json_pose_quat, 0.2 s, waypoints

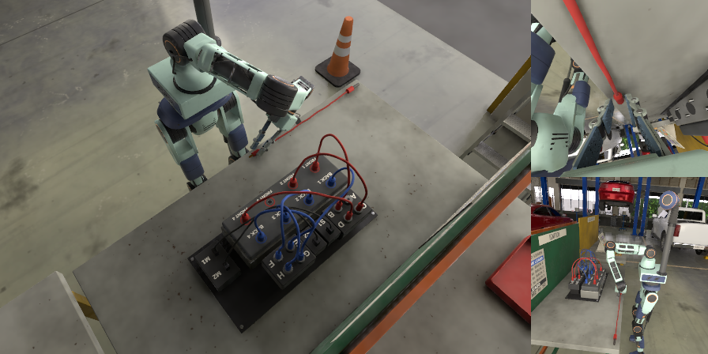R 254 91 30, -1 -74 -68, 100 -2 0, 28. Base. Camera 881 -370 1161, -39 31 -87, 63 78 -1
{"arm": {"position": [0.254, 0.091, 0.030], "rotation": [0.281, 0.652, 0.643, -0.288], "gripper": 0.028}, "base": [0.000, 0.000, 0.000]}

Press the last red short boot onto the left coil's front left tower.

{"arm": {"position": [0.254, 0.090, 0.026], "rotation": [0.283, 0.653, 0.642, -0.286]}}
